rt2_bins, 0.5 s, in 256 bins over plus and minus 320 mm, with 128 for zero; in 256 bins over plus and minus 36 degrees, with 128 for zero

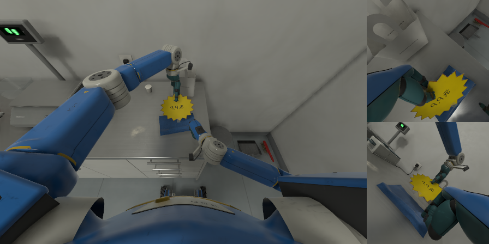R 467 -41 972, 47 17 -87, 82 29 50, 0, tips 21 44 81, 18 47 124, 6 43 75. L 616 38 1044, -72 0 -69, -69 0 72, 0, tips 15 -40 124, 22 -51 125, 4 -51 125. Base. Head 0 55. Camera 126 -1 1529, 57 0 -82, 0 -100 0

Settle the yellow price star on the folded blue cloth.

0 123 120 131 134 115 131 255 128 128 128 128 128 128 128 128 128 121 130 120 127 148 149 255 128 128 128 128 129 128 128 128 128 128 128 128 128 128
